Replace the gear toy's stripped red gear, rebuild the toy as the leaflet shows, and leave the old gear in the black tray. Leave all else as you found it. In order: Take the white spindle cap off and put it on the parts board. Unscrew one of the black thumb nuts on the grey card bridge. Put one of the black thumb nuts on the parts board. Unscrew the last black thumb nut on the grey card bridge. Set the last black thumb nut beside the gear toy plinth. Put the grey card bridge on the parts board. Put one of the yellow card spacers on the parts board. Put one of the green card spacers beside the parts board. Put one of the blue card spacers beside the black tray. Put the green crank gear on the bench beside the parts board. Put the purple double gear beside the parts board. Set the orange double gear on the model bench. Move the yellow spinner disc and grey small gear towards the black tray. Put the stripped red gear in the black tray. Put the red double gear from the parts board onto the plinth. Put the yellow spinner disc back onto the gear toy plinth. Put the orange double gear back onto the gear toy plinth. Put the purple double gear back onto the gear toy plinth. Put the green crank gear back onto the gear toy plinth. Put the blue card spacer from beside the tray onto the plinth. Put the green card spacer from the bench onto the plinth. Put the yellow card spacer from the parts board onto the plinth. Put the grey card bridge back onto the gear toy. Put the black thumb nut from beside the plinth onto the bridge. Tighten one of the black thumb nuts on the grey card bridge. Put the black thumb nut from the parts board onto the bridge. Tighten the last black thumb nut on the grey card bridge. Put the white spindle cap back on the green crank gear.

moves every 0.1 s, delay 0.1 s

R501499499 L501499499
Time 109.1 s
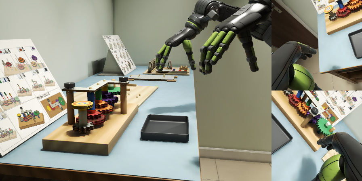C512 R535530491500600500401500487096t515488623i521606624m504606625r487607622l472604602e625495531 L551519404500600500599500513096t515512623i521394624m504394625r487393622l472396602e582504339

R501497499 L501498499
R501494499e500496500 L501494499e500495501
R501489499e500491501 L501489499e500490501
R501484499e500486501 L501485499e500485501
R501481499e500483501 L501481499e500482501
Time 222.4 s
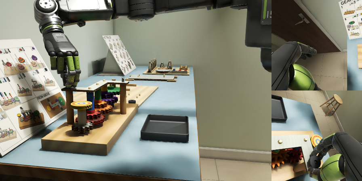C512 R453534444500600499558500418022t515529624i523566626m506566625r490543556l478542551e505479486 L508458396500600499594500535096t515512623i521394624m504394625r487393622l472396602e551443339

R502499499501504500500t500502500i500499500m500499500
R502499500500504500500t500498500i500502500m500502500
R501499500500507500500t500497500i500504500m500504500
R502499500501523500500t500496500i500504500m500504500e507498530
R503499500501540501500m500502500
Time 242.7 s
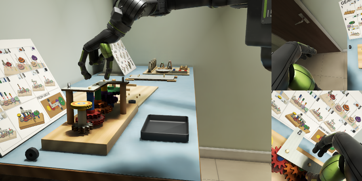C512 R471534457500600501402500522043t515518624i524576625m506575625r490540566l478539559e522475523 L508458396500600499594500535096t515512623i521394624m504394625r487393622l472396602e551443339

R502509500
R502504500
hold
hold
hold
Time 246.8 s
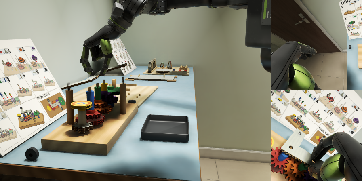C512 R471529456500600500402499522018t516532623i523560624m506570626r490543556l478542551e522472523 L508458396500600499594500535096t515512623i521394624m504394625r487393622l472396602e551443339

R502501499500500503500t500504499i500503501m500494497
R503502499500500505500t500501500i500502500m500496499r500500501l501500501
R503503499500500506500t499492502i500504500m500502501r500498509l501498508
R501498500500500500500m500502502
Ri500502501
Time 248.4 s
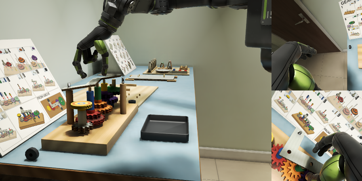C512 R467530459511599498401512507046t515516624i523577626m506578626r490541566l479539559e525472526 L507458396500600499594500535096t515512623i521394624m504394625r487393622l472396602e551443339

R502505499500499499500
R503507499
R503508499
R502507500
R502505500
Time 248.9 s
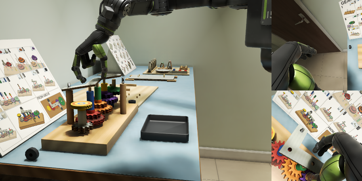C512 R467534460515599498401515504046t515516624i523577626m506578626r490541566l479539559e525473526 L508458396500600499594500535096t515512623i521394624m504394625r487393622l472396602e551443339

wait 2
R501499499
hold
Rt500503500i500497500m500497500
Rt500509500i500491500m500491500
R501499500t501507499i500497499m500497499
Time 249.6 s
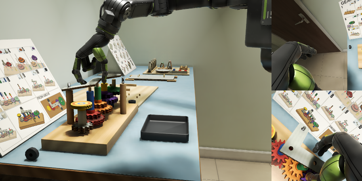C512 R467536460515599498401515504045t515517624i523577626m506577626r490541566l479539559e525474526 L508458396500600499594500535096t515512623i521394624m504394625r487393622l472396602e551443339

Rt500505500i500494500m500494500
Rt500503500i500495500m500495500
hold
Rt500501500i500499500m500499500
Rt501510498i500496499m500496498r500500499l500500499
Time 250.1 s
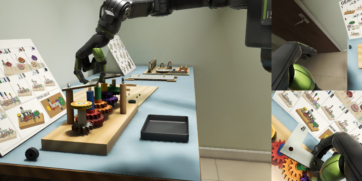C512 R467536460515599498401515504030t515523624i524568626m506568626r490541566l479539559e525474526 L508459396500600499594500535096t515512623i521394624m504394625r487393622l472396602e551443339

Rt502517496i499493498m500493497r500500497l500500497
Rt502520494i499491497m500491496l501500497
Ri499491497r500500497
Rt501520495i499489498m500490497r500500497l501501498
Rt501519495i499489498l501501498
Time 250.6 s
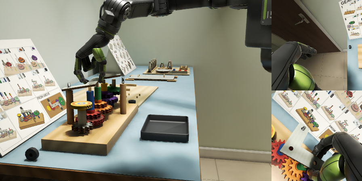C512 R467536460515599498401515504027t515526624i524567625m506568625r490541562l479540556e525474526 L508458396500600499594500535096t515512623i521394624m504394625r487393622l472396602e551443339

Rm499490497r500500497l500500498
Rl500500498
Rr500501497l500500498
hold
Rl500501498
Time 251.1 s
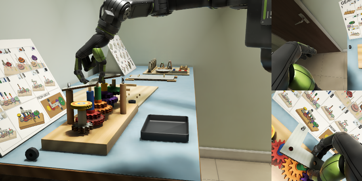C512 R467536460515599498401515504027t515525624i524567626m506568625r490541558l479540553e525474526 L508459396500600499594500535096t515512623i521394624m504394625r487393622l472396602e551443339

Ri498490497r500501499
hold
R502498499500500502500
R502497499500500503500t502520494r499501499l500501500
R503497499500500504500
R503497500501500506500
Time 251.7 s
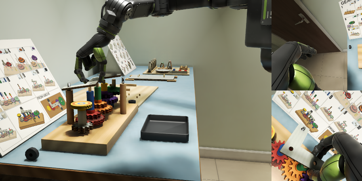C512 R467535460512599498401512504027t515525624i523567626m506567625r490543556l478542551e525474526 L507459396500600499594500535096t515512623i521394624m504394625r487393622l472396602e551443339

R504498500501500506500
R503497499501500506500
R502497499501500505500
R502496500501500504500
R502495500500500503500
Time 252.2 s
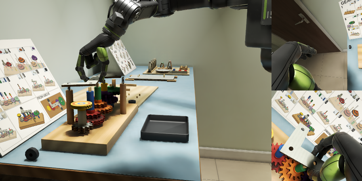C512 R468534460501600500400501504027t515526624i523567626m506567625r490543556l478542551e527474528 L508459396500600499594500535096t515512623i521394624m504394625r487393622l472396602e551443339

R501494500
R501492499
R502489498
R502490499
R502492499
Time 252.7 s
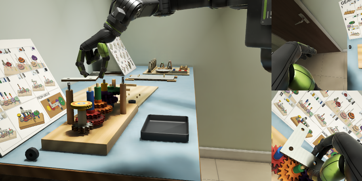C512 R468531460500600499400500504027t515526624i523567626m506567625r490543556l478542551e527473528 L507459396500600499594500535096t515512623i521394624m504394625r487393622l472396602e551443339

R502494499
hold
hold
R501491501
R501484505
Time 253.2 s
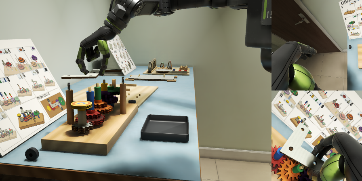C512 R468529460500600500400500504027t515526624i523567626m506567625r490543556l478542551e527473528 L507459396500600499594500535096t515512623i521394624m504394625r487393622l472396602e551443339

R502478515501501500500
R504476526
R506479537500502500500
R508485545500502500500
R508489548500502500500
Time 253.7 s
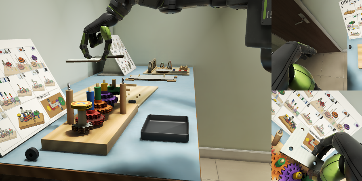C512 R470518476500600500400500507027t515526624i523567626m506567625r490543556l478542551e540470538 L508458396500600499594500535096t515512623i521394624m504394625r487393622l472396602e551443339

R508493549500503500500
R508496549500503500500
R509498549500502500500
R509499549500502500500e536502512 Le499500502
R508499549500503500500
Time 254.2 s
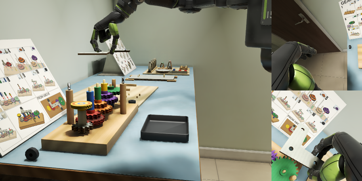C512 R474516504500600500401500512027t515526624i523567626m506567625r490543556l478542551e561469548 L508458396500600499594500535096t515512623i521394624m504394625r487393622l472396602e551443339

R507500548500503500500
R508503548501503500500
R509506549501503500500
R510508550500503500500e524502503
R510509548e521503502
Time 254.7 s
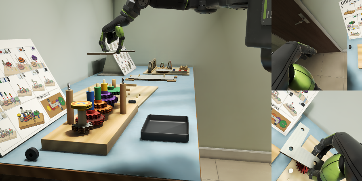C512 R478519531500600500401500517027t515526624i523567626m506567625r490543556l478542551e576470550 L507459396500600499594500535096t515512623i521394624m504394625r487393622l472396602e551444339

R509510547500502501500e517502501
R509512547501503501500e513500501
R509513546501503500500e510502500 Le498500502
R509514546500503500500e505503500
R508516547500503500500e501502500
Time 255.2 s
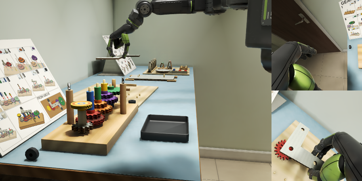C512 R482526555500600500402500521027t515526624i523567626m506567625r490543556l478542551e583471551 L508458396500600499594500535096t515512623i521394624m504394625r487393622l472396602e551444339

R508519547e497504500
R508519547501502501500e493507500
R509520546501503501500e491509500
R510523543
R509527539500502500500
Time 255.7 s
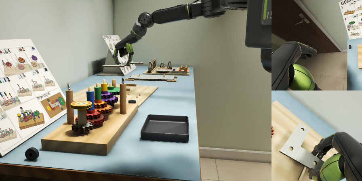C512 R487538581500600500403500525027t515526624i523567626m506567625r490543556l478542551e581473551 L508458396500600499594500535096t515512623i521394624m504394625r487393622l472396602e551444339

R508529537500502500500
R508531531501502500500
R507532525
R505526516501501501500
R502515507e487517496
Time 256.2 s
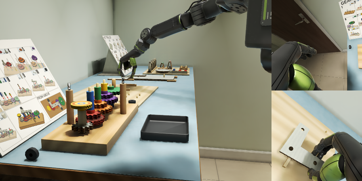C512 R490557599499600500404500528027t515526624i523567626m506567625r490543556l478542551e569482549 L507459396500600499594500535096t515512623i521394624m504394625r487393622l472396602e551444339

R502511502e494525494
R502511501e495529492
R502512500e492527491
R500511499e490522491
R500509498e491516492
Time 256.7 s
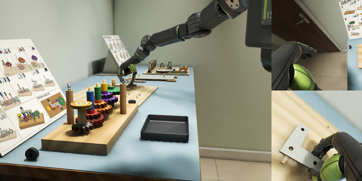C512 R490563601499600500404499529027t515526624i523567626m506567625r490543556l478542551e567493545 L508458396500600499594500535096t515512623i521394624m504394625r487393622l472396602e551444339

R501504498e494509496
hold
Rt501520494m500492497
hold
Rt501512497i500494498m500495498
Rt500502500i500499500m500499500
R501498499t500498500i500502500m500502500
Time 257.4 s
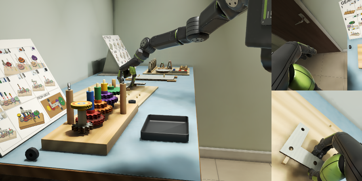C512 R490565601499600500404499529027t515525624i524567625m506568625r490543556l478542551e564497544 L508458396500600499594500535096t515512623i521394624m504394625r487393622l472396602e551444339

Rt500496500i499504500m500504500
Rt500493500i500509500m500508500r500499501l500499501
Rt500492500i500509500m500508500r500500503l500500503
Rt500496500i500505500m500505500r500499504l500499504
Rr500498507l501498506
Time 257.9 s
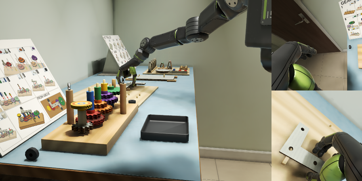C512 R489565601499600500404499529046t515516624i523577626m506577625r490542559l478541554e564497543 L507459396500600499594500535096t515512623i521394624m504394625r487393622l472396602e551444339

hold
R502498498r500499505l500500502e498505498
R502495498r500500502l500500501e500505498
R501487498
R500480494
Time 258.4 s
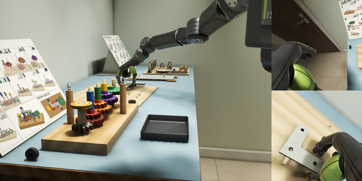C512 R489564601499600500404499529046t515516624i523577626m506577625r490540566l478540558e565498543 L507459396500600499594500535096t515512623i521394624m504394625r487393622l472396602e551444339

R498477482500501500500l501500501
R498477469
R498479458500502500500l501499501
R497481452500503500500
R497484449499503500500
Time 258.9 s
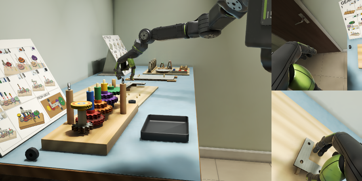C512 R487552584500600501405499532046t515516624i523577626m506577625r490540566l479539560e580492547 L508458396500600499594500535096t515512623i521394624m504394625r487393622l472396602e551444339

R496485449499502500500
R495485450499502500500
R494485451499502500500
R495486450499502500500e497500500
R495487450499503500500e494501500
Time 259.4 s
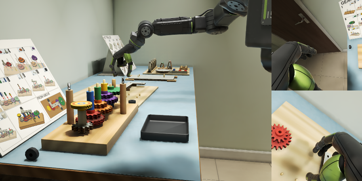C512 R484545559500600501406499535046t515516624i523577626m506577625r490540566l479539560e584490548 L508459396500600499594500535096t515512623i521394624m504394625r487393622l472396602e551444339

R495488451499503500500e491497501
R496488451500502500500e485495501
R496487450500502500500e483494501
R496486450499502500500e477488501
R496486450499503500500e471475502
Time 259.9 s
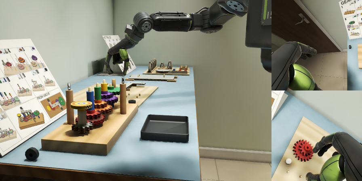C512 R481539532499600501408499540046t515516624i523577626m506577625r490540566l479539560e579489548 L508458396500600499594500535096t515512623i521394624m504394625r487393622l472396602e551444339

R496488449500503499500e463468500
R496489448500502499500
R495489449500502500500
R495490451499502500500
R496490451499502500500
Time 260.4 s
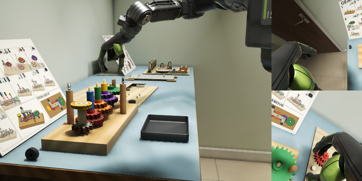C512 R477533502500600500410499544046t515516624i523577626m506577625r490540566l479539560e554473545 L507459396500600499594500535096t515512623i521394624m504394625r487393622l472396602e551444339

R496489450500503500500
R496489450500503500500
R497492452500502500500
R498495458500502500500
R499502471
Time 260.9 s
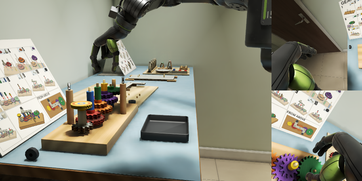C512 R474529476500600501413499549046t515516624i523577626m506577625r490540566l479539560e530462531 L507459396500600499594500535096t515512623i521394624m504394625r487393622l472396602e551444339

R499505484
R501503494
hold
hold
hold
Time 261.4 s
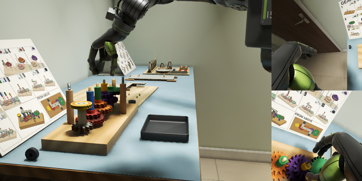C512 R474531472500600500413499549046t515516624i523577626m506577625r490540566l479539560e527462528 L508458396500600499594500535096t515512623i521394624m504394625r487393622l472396602e551444339

R501505501t500505500i501495500m500495500
R501513503
R501518502t500505500i500495500m500495500
R501518500t500501500i500499500m500499500
R501515500t500506499i499496499m500497499l500500499
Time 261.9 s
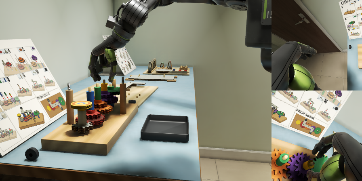C512 R474538473500600500413500549035t515522624i524572626m506572625r490540566l479539560e526464527 L507459396500600499594500535096t515512623i521394624m504394625r487393622l472396602e551444339

R501510499t500502500i500498500m500499500l500501500
R502504499t500506499i500496499m500497499l500500499
Rt500499500i500501500m500500501l500500501
hold
Rt500497501
Rt500504501i500495501m500494500
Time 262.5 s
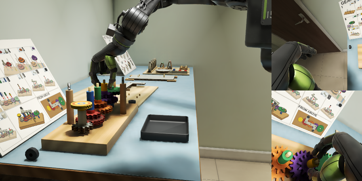C512 R474541473500600500413499549032t515524624i523570625m506570626r490540566l478539560e525465527 L508458396500600499594500535096t515512623i521394624m504394625r487393622l472396602e551444339

R502499500t500511500i500489500m500488499
R503499500t500506500i500494500m500498499
Rt500506499i500498499m500497499l500500499
R502498499t501509497i499497498m500496498r500500497l501500497
Rt501509497
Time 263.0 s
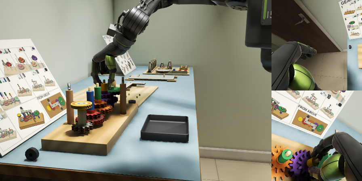C512 R474541473500600500413499549016t515532624i524563625m506563625r490540565l478539559e526465527 L508458396500600499594500535096t515512623i521394624m504394625r487393622l472396602e551444339

R501497499r500500497l501501497
R501490500i500496499m500498500r500500497l501500497
R501482500l501500498
R501476500r500500497l500500498
R501473502t500509498i499496499m500497499l500500498
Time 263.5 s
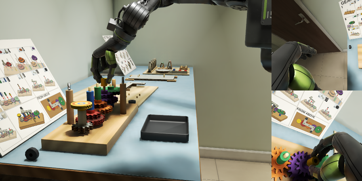C512 R474535473499600500413499549013t515533623i524563625m506560624r490540560l479540555e527464528 L508459396500600499594500535096t515512623i521394624m504394625r487393622l472396602e551444339

R505476510500499500500i499495499r500501497l500500498
R510482520500498500500t500507498l500501498
R517491533500497500500t501506498i499496499m500498499r500501498
R521498542500495500500r500501499l500501499
R524505546500495500500r500501499l500501499
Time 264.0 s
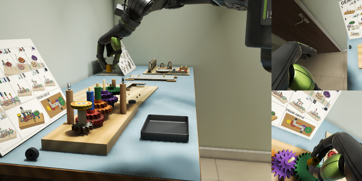C512 R479528484500600500411500546013t515534624i523563625m506560624r490541557l478541552e538466537 L507459396500600500594500535096t515512623i521394624m504394625r487393622l472396602e551444339

R525511546500495500500t501508498i500495499m500497499r500501499
R523515544500495500500t501509497m499496498r499501499e562526518
R521516543500495500500t501510497i499494498r499501499e562524512
R520519543500495500500e557519505
R519521543501495500500t501511497i499493498m500495499r500501500
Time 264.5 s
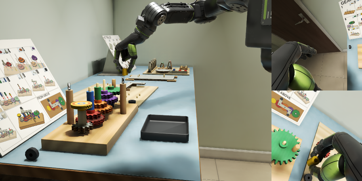C512 R492535509500600500407500537012t515534623i524563625m506560624r490542556l478541551e572479549 L508458396500600499594500535096t515512623i521394624m504394625r487393622l472396602e551444339

R519525540501495500500
R518529537500496500500
R516534531500497500500e526504497
R512536524500497500500e515507497
R508534514
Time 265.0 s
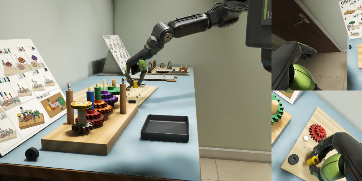C512 R501554531500600500404500528011t515534624i524563625m506559624r490543556l478541551e595483548 L508459396500600499594500535096t515512623i521394624m504394625r487393622l472396602e551444339

R505529506
R503521501500500501500
R502514500t500506499i499494499m500498499
R502507500
hold
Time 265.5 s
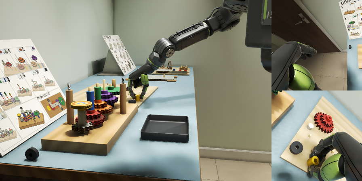C512 R502565533500600500404500528012t515534624i524562625m506559624r490543556l478541551e594486548 L508459396500600499594500535096t515512623i521394624m504394625r487393622l472396602e551444339

Rt501508497
Rt501510497i498494498m500497499
Rt501508498i499495499m500498499
Rt500502500i500498500m500499500
R502499500t500499500i500501500m500501500
Rt500497500i500503500m500503500
Rt500495500i500505500m500505500
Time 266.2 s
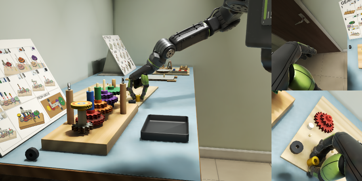C512 R503565533500600500404500528014t515532624i524563626m506560624r490543556l478541551e594486548 L508458396500600499594500535096t515512623i521394624m504394625r487393622l472396602e551444339

Rt500491500i500509499m500511500r500498503l500499501
Ri500505500m500508501r500497504l501498505
Rr500500505l500499504
Rm501501501r500500503l500499503
Rr500500502l500500502
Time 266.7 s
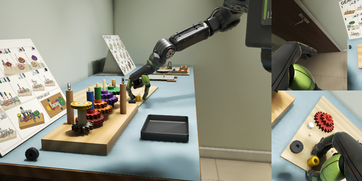C512 R503565533500600500404500528032t514523624i524571626m506570625r490541561l478540555e594486548 L508458396500600499594500535096t515512623i521394624m504394625r487393622l472396602e551444339

R501497499i499500500r500500502
R501489498r500500502l501500502
R501479497r500500502
R501467494500498500500r500500502l501500502e506489501
R499460489500497500500e503488501
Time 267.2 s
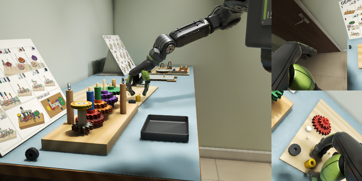C512 R503559532500600500404500528032t514523624i523571626m507570626r490541564l479539558e595484548 L508459396500600499594500535096t515512623i521394624m504394625r487393622l472396602e551444339

R493460479500496500500r500499501e495489503
R488464468500495500500r500499501e482495503
R484469461500495500500
R483473457500495500500
R483477455500496499500
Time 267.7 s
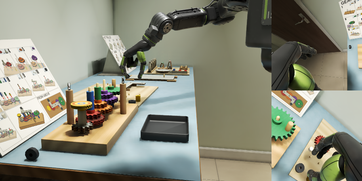C512 R495539514499600500402499518032t514523624i523571626m507570626r490540566l479539559e586479550 L508459396500600499594500535096t515512623i521394624m504394625r487393622l472396602e551444339

R484479453500496500500
R482481452500496500500
R479483452500496500500
R478485451500496500500
R479486451500496500500
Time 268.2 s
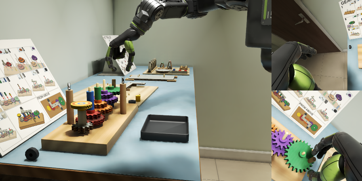C512 R485530491500600500401500512032t514523624i523571626m507570626r490540566l479539559e563474548 L508459396500600499594500535096t515512623i521394624m504394625r487393622l472396602e551444339

R480488451500496500500
R481490452500496501500e452482472
R482494452500495501500e455482469
R484498455500494501500e461486468
R490507467499495500500
